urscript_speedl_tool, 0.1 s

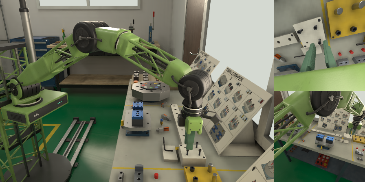R 189 461 644, 0 100 0, -2 0 -100, 22. Camera 535, 0 35 94, 100 0 0

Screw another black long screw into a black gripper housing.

speedl(in_tool([0.000, 0.001, 0.040, 0.00, 0.00, 0.00]), a=5)
rq_move(200)
